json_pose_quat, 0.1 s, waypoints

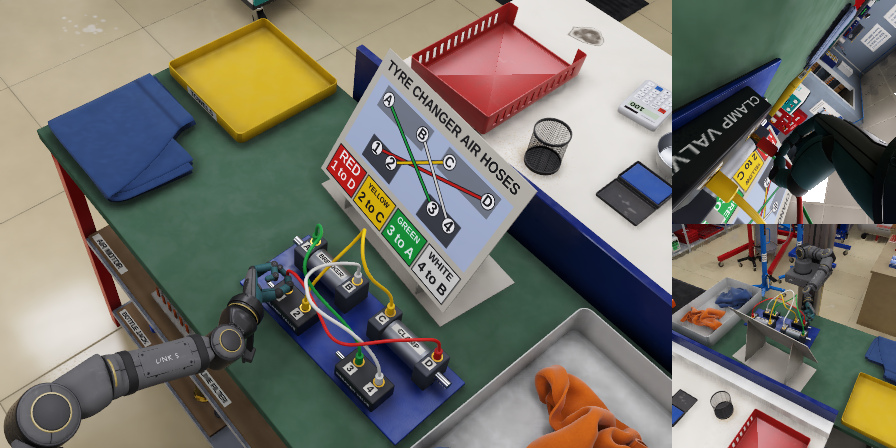R 662 301 90, 97 -16 -17, 16 99 -1, 0, tips 15 30 91, 16 44 92, 5 38 53. Base. Camera 175 -355 1315, 41 45 -80, 77 -63 4
{"arm": {"position": [0.662, 0.301, 0.090], "rotation": [0.642, 0.058, 0.762, -0.059], "gripper": 0.000, "thumb": [0.015, 0.030, 0.091], "index": [0.016, 0.044, 0.092], "middle": [0.005, 0.038, 0.053]}, "base": [0.000, 0.000, 0.000]}

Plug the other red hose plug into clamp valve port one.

{"arm": {"position": [0.660, 0.299, 0.090], "rotation": [0.638, 0.131, 0.751, -0.114], "gripper": 0.001, "thumb": [0.015, 0.037, 0.087], "index": [0.018, 0.038, 0.088]}, "base": [-0.001, 0.000, 0.000]}
